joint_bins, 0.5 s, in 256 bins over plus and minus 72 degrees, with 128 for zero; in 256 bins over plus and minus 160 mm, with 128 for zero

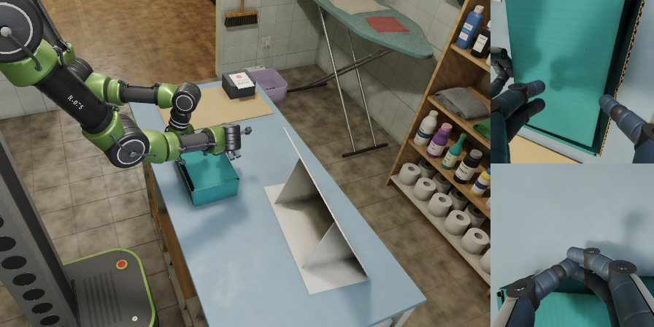R joints -14 20 53 61 -55 71, 617 14 70, 31 23 -92, 0 -97 -24, 0, tips 0 -1 143, 12 3 145, -12 2 145. L joints -30 8 85 10 -110 31, 467 8 112, 34 0 -94, -94 1 -34, 61, tips 0 40 145, 12 -39 146, -12 -39 146. Torso joints 813. Base. Camera 190 -946 1025, 32 65 -69, 92 -40 6

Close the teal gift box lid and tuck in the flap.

128 128 128 128 128 128 1 128 132 124 128 124 125 128 125 126 128 122 135 128 127 128 131 128 129 128 128 127 128 128 127 128 128 128 128 128
